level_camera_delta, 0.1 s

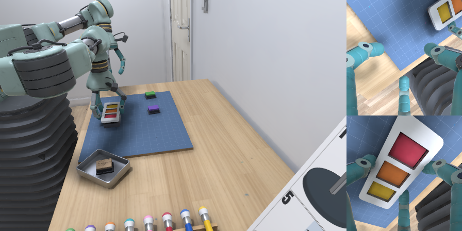R -247 371 743, -1 100 -1, -98 -1 -20, 64, tips 0 -51 146, 30 18 146, -30 17 145. L -262 286 932, 9 94 -33, 15 -34 -93, 65, tips 0 40 147, 35 -20 146, -35 -20 147. Base. Camera 412, -2 47 88, 100 3 0

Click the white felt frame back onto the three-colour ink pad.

R500501501500500497485t500518497i496487497m499491499 L500500500500500500501t500500500i500500500m500500500 B500500500
